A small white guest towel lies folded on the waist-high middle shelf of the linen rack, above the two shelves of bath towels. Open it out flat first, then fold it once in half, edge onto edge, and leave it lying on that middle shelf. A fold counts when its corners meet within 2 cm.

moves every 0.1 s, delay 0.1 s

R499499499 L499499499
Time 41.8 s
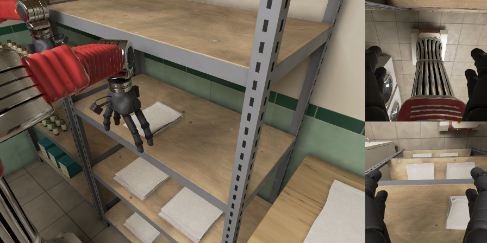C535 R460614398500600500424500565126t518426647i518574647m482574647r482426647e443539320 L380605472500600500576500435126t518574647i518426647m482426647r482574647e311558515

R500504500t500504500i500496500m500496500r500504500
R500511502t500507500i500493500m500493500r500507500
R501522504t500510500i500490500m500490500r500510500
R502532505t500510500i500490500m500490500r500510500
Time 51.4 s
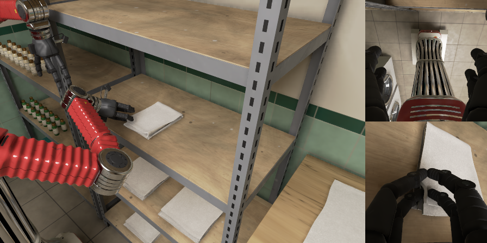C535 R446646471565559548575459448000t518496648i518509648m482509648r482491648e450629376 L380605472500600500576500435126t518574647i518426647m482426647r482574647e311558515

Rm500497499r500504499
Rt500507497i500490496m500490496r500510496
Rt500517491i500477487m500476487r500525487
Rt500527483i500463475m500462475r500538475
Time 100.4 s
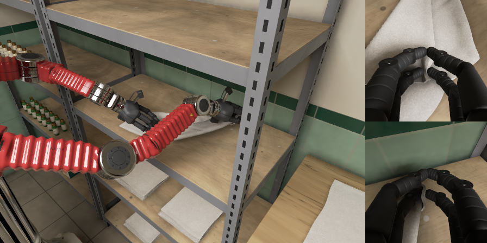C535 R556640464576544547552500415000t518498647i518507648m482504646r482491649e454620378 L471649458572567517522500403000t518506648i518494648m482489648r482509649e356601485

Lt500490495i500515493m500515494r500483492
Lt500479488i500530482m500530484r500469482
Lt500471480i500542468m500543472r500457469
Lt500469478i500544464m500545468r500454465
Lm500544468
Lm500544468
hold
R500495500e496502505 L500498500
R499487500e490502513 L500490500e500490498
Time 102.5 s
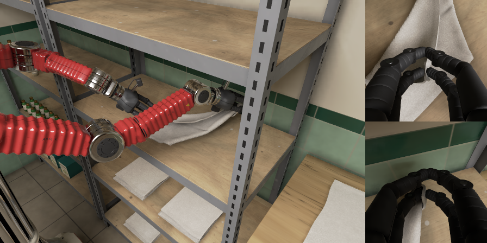C535 R557627464577544547552500415000t518498647i518507648m482504646r482491649e444615392 L472637459572567517523500403000t518503646i518494648m482491647r482507648e355589483

hold
hold
hold
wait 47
R494496494500499500500m500459468 L494494498500499499500
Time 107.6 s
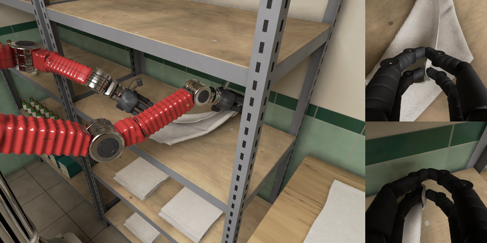C535 R557627464577544547552500415000t518498647i518507648m482504646r482491649e444615392 L472637459572567517523500403000t518503646i518494648m482491647r482507648e355589483

R488493488500498500500 L487488496501499498500
R481490480500497499500 L479481494501500496500
R477488475500495499500 L474477493501500495500
R475487472500495500500 L471475493501500495500
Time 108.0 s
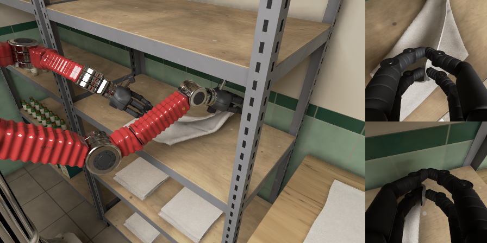C535 R551625458575544549555500417000t518498647i518507648m482504646r482491649e442622387 L465632457575564518523500403000t518503646i518494648m482491647r482507648e352587488

R474487473500495500500 L472475493501500495500
R474487473500494500500 L472475493501500495500
R475487472500494500500 L474478493501500495500
R475489471501494500500e494514468 L477482494501500496500
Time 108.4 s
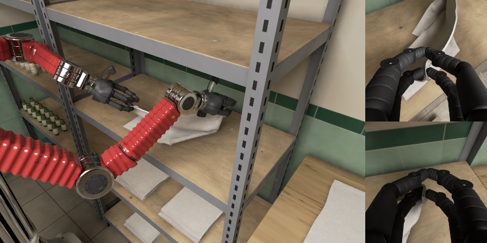C535 R539620447571544555562499421000t518498647i518507648m482504646r482491649e438632375 L453621454580557519523499403000t518503646i518494648m482491647r482507648e345585496

R475490471501494499500e493513466 L479485496501500497500
R474490471501494499500 L480487497501500498500
R474490471501493499500 L481489496501500498500
R475491471502493499500 L481489496501500498500
